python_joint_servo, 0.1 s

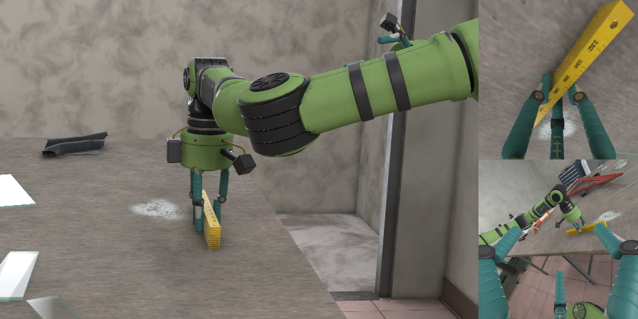R joints 14 39 1 120 -70 63 -40, 442 -113 249, 27 96 -7, 96 -28 -8, 102. L joints 65 35 -65 78 -112 95 -127, 547 212 14, 0 0 -100, -26 96 0, 25. Torso joints 756. Camera -224 1176 381, 58 -79 -21, -80 -60 4
right.servo_j([0.250, 0.674, 0.012, 2.102, -1.222, 1.098, -0.696])
right.gripper.move(0.102)
left.servo_j([1.127, 0.603, -1.140, 1.364, -1.959, 1.653, -2.210])
left.gripper.move(0.025)
torso.move(0.756)

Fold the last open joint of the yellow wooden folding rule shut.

left.gripper.move(0.052)
